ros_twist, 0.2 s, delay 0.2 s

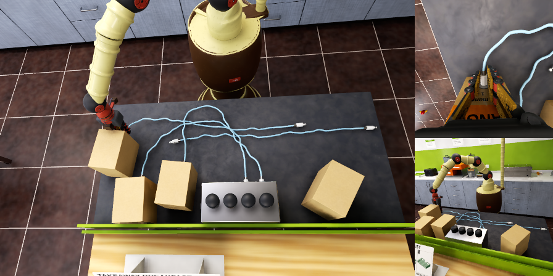R 370 -588 62, 5 -1 -100, 32 95 1, 17. Base. Camera 941 -187 1148, -38 -2 -93, 22 97 -11

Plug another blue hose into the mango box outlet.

twist: {linear: {x: 0.011, y: -0.005, z: -0.001}, angular: {x: 0.00, y: 0.00, z: 0.00}}
gripper: {position: 0.000}
cmd_vel: {linear: {x: 0.000, y: 0.000}, angular: {z: 0.00}}
